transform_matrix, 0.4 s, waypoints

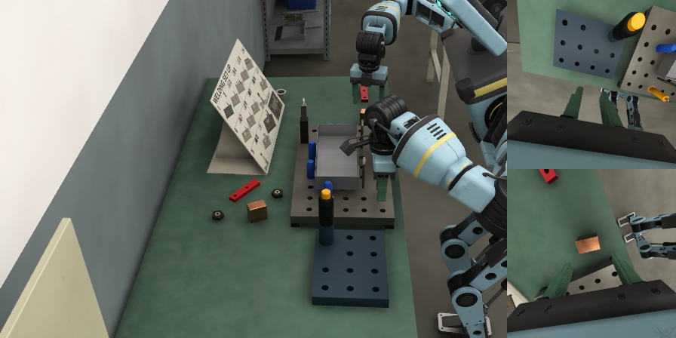R 394 -245 103, -1 0 -100, -97 25 1, 72. L 391 399 236, 1 0 -100, 0 -100 0, 31. Base. Camera 493 1579 1165, 13 -80 -59, -99 -11 -7
right matrix: -0.250 -0.968 -0.008 0.394 -0.968 0.250 -0.005 -0.245 0.006 0.006 -1.000 0.103; gripper: 0.072
left matrix: 1.000 -0.003 0.006 0.391 -0.003 -1.000 0.002 0.399 0.006 -0.002 -1.000 0.236; gripper: 0.031
base: 0.000 0.000 0.000

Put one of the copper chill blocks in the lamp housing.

right matrix: -0.266 -0.964 -0.005 0.391 -0.964 0.266 -0.001 -0.267 0.002 0.004 -1.000 0.074
left matrix: 1.000 -0.003 0.006 0.391 -0.003 -1.000 0.003 0.399 0.006 -0.003 -1.000 0.236
